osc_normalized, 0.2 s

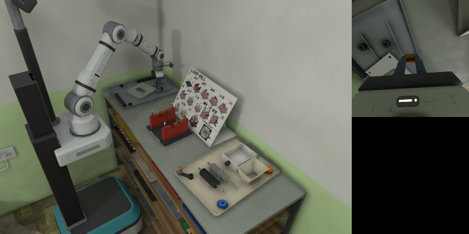R 619 151 88, 0 0 -100, -31 -95 0, 25. Base. Camera -183 -1237 1018, 45 66 -60, 83 -56 0

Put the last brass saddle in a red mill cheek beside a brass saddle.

[-0.011, -0.029, 0.167, 0.000, 0.000, 0.000, 1.00, 0.000, 0.000, 0.000]
